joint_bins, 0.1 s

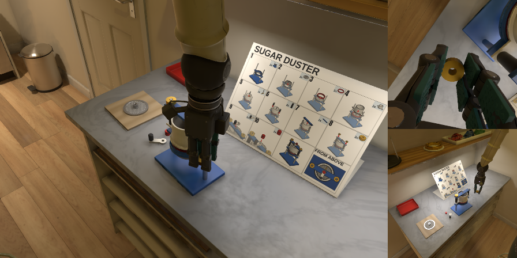R joints 158 27 -34 135 -33 -14 -95, 414 -514 185, 0 0 -100, 100 -6 0, 24. Torso joints 773. Base. Camera -46 -655 680, 72 25 -65, 33 -94 0

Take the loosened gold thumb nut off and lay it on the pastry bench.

121 127 127 129 145 136 149 33 128 128 128 128
